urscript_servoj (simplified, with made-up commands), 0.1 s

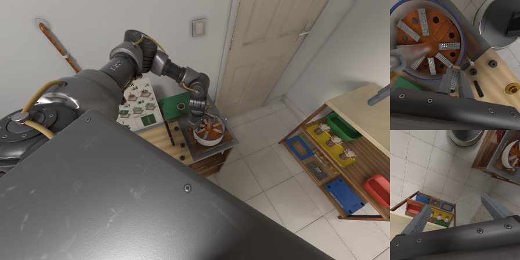R joints 131 25 -130 84 -75 38 141, 577 -290 537, 0 0 -100, 0 100 0, 110. L joints 80 32 -114 102 -63 -15 -118, 459 241 152, 0 0 -100, -99 10 0, 15. Torso joints 914. Base. Head 32 59. Camera 107 37 814, 43 27 -86, 53 -85 0
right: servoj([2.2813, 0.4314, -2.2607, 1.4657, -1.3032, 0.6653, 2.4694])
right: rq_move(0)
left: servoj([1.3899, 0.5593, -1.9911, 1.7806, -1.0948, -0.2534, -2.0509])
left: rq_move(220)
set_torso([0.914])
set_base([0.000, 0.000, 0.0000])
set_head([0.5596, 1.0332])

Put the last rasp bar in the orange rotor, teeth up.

right: servoj([2.2822, 0.4322, -2.2594, 1.4684, -1.3034, 0.6650, 2.4716])
left: servoj([1.4099, 0.4105, -1.9988, 1.6815, -1.0937, -0.1988, -2.2876])
left: rq_move(236)
set_base([0.000, 0.000, -0.0003])
set_head([0.5580, 1.0329])
